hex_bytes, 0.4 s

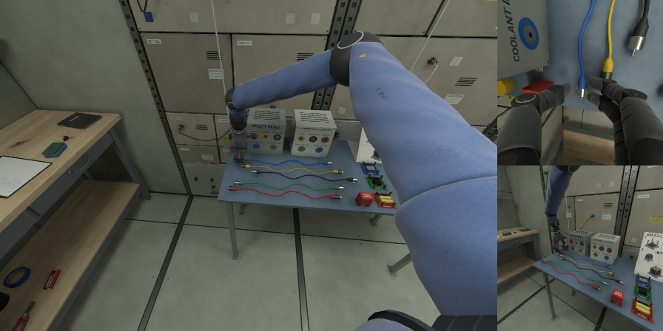R -47 708 812, 0 99 17, -7 17 -98, 28, tips 0 -26 176, 15 25 178, -15 25 178. Base. Camera 758, 0 70 72, 100 0 0

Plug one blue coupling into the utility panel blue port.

80A80D886800800800D05800800800800800800800800800800800800
